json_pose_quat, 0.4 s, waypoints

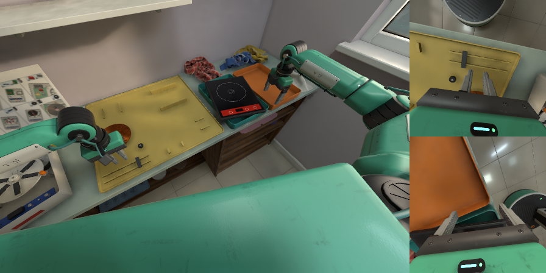R 619 -469 885, 0 0 -100, -100 -7 0, 100. L 400 261 879, 0 1 -100, -34 94 1, 24. Base. Camera 124 -14 1361, 54 -11 -83, -20 -98 0
{"right": {"position": [0.619, -0.469, 0.885], "rotation": [0.001, -0.731, 0.682, 0.001], "gripper": 0.100}, "left": {"position": [0.400, 0.261, 0.879], "rotation": [0.001, -0.174, 0.985, 0.003], "gripper": 0.024}, "base": [0.000, 0.000, 0.000]}

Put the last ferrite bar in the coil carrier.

{"left": {"position": [0.404, 0.215, 0.849], "rotation": [-0.001, -0.170, 0.985, -0.001]}}
